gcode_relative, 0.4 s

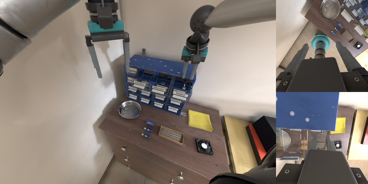R 384 -394 320, 11 -24 -97, -72 -69 9, 23. L 396 -65 410, 0 0 -100, 0 -100 0, 80. Camera 88 -30 586, 69 -27 -67, -36 -93 0

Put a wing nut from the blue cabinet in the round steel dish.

T1 G91 G1 X1.8 Y-4.3 Z-19.9 A-0.2 B-0.5 C-0.1 S22.6
T2 G91 G1 X0.0 Y-0.1 Z0.0
